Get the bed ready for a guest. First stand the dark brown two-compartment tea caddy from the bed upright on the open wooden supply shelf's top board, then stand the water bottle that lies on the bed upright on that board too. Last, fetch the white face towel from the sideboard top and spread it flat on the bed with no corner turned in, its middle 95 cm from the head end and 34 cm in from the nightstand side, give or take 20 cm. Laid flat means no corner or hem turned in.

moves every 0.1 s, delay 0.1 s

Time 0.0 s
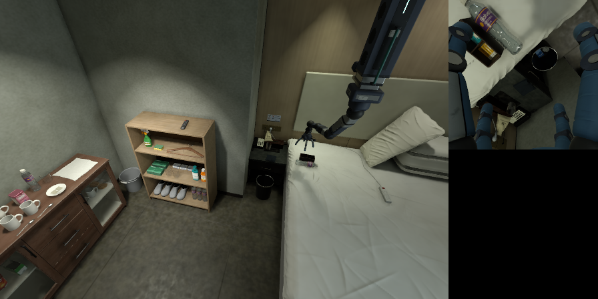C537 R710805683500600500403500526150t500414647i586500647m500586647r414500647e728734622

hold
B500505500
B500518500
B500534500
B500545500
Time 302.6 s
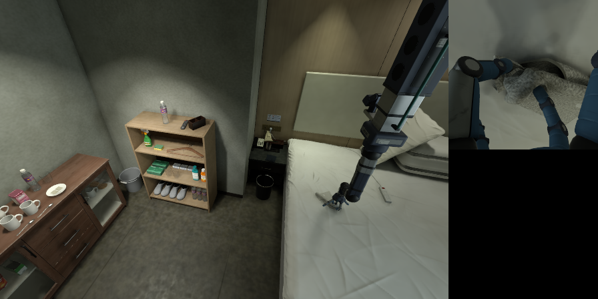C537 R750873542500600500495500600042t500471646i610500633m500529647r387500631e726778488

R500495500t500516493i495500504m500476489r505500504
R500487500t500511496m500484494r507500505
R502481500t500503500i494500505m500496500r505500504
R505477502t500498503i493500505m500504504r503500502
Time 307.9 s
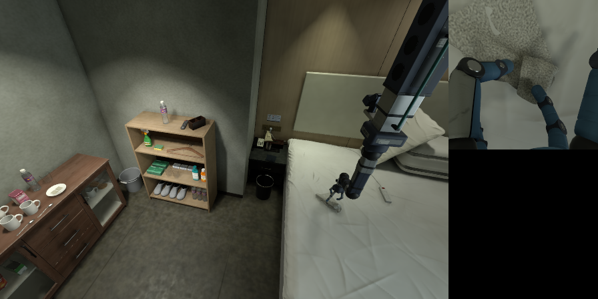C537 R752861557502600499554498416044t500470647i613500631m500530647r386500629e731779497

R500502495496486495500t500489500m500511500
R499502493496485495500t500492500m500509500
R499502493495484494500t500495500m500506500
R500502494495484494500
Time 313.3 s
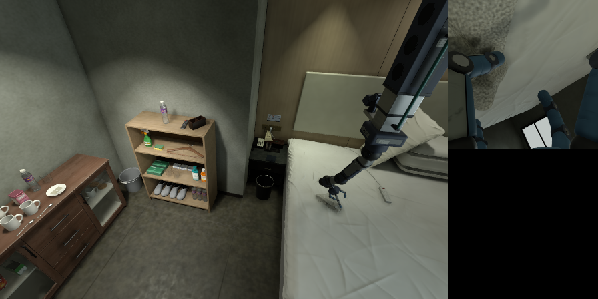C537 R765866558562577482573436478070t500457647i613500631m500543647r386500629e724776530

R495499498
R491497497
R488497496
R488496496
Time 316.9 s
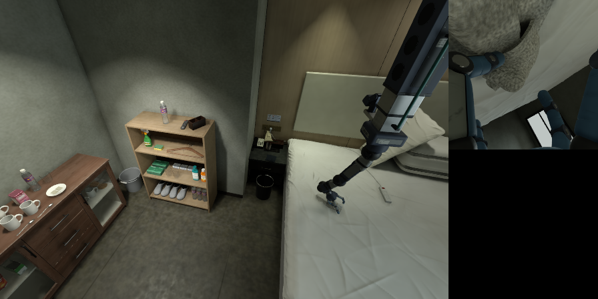C537 R756870544566572476567430475069t500458646i613500631m500543647r386500629e720777525

hold
hold
R500494500501500503500
R500488501502501506500
R499488500503502508500t500498501
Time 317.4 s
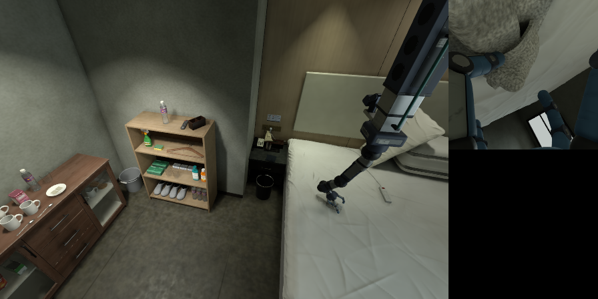C537 R756867544562575477570434473070t500457647i613500631m500543647r386500629e723778521

R495491502503502509500t500499500
R494495502503501508500
R494498503503501506500t500501500
R496499502501501504500
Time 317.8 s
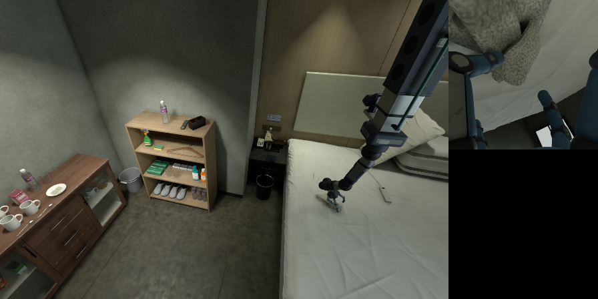C537 R753865545552583480577445469071t500456647i613500631m500543647r386500629e728779516

hold
hold
hold
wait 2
R502499507
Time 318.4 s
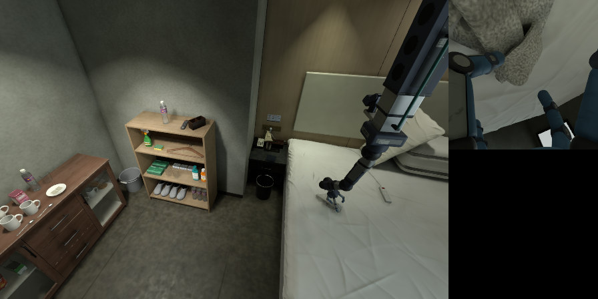C537 R753865545550584480578446469070t500457647i613500631m500543647r386500629e728779516

R504499513
R504499516
R504499514
R502499509
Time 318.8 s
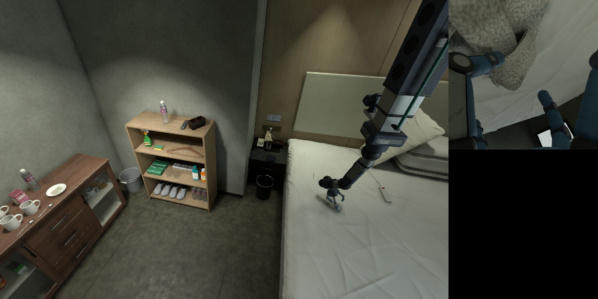C537 R755864551550584479578446469070t500457647i613500631m500543647r386500629e726779521

R501500503
hold
hold
R498500493500499500500
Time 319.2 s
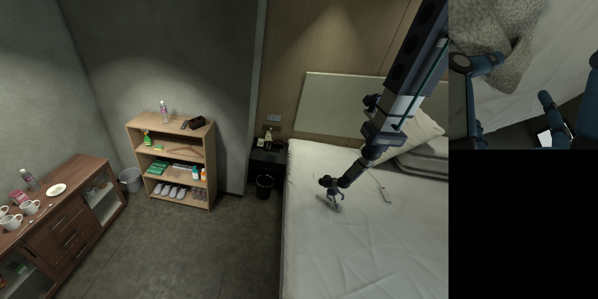C537 R755864552551584480578445469070t500457647i613500631m500543647r386500629e726778521

R498501486500498500500
R498502482500498500500
R498503483500498499500
R497506488499497496500
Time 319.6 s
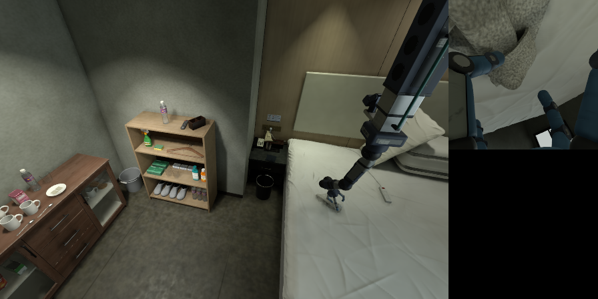C537 R754865547551584481578445471070t500457647i613500631m500543647r386500629e728779515

R497510493498496493500
R496512500497497492500
R497510501497497492500
R498506501
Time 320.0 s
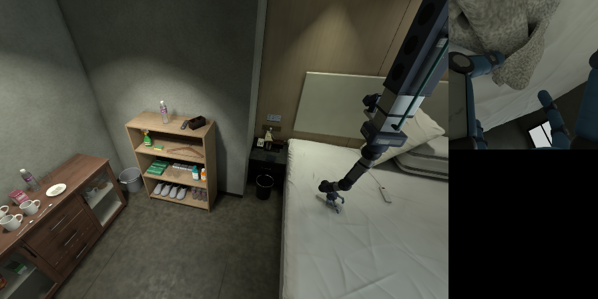C537 R753869544561577481573436477070t500457647i613500631m500543647r386500629e723778520

hold
hold
R500500500
Rt500499500
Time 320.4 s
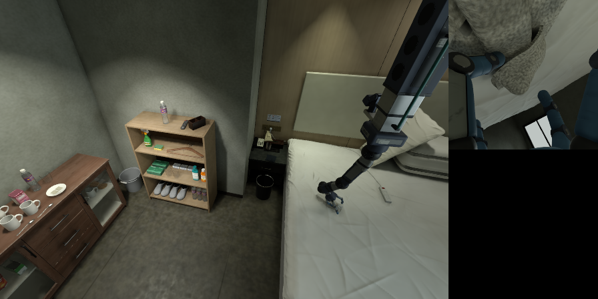C537 R753870544563576481572434478069t500458647i613500631m500543647r386500629e722778520

R504500499500500499500
R508500499499500498500
R510500499499500497500
R510499500499500497500t500499499
